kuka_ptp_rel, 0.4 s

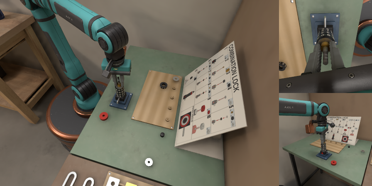R joints 44 -19 115 0 84 -127, 346 -278 129, 0 0 -100, -99 14 0, 18. Camera 406 -769 655, 4 63 -78, 100 -6 0

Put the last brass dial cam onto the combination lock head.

GRIP(29.0)
